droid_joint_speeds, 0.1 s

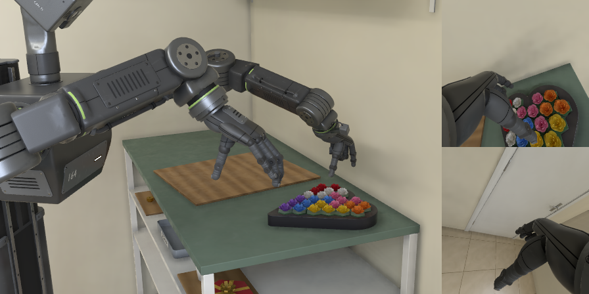R joints 113 57 -91 112 -102 81 -124, 524 -219 308, 0 0 -100, 100 0 0, 81, tips 13 -10 103, 18 89 104, 3 89 105, -11 90 102, -24 88 86. L joints 102 38 -117 71 67 -75 98, 655 345 137, 2 -1 -100, -51 -86 0, 61, tips 13 11 103, 13 -89 103, 6 -37 62, -8 -33 55, -18 -33 50. Torso joints 683. Base. Camera 699 -1039 603, -24 93 -28, 97 24 -4

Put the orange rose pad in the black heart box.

[-0.02, 0.01, -0.01, 0.02, -0.03, -0.02, 0.01, 0.00, 0.000, 0.000, 0.000, 0.000, 0.000, 0.000, 0.000, 0.000, 0.000, 0.000, 0.000, 0.000, 0.000, 0.000, 0.000, 0.56, 0.56, -0.42, 0.86, 0.01, 0.08, -0.20, 0.23, 0.000, 0.000, 0.000, 0.000, 0.000, 0.000, 0.000, 0.000, 0.000, 0.000, 0.000, 0.000, 0.000, 0.000, 0.000, 0.014, 0.000, 0.000, 0.00]
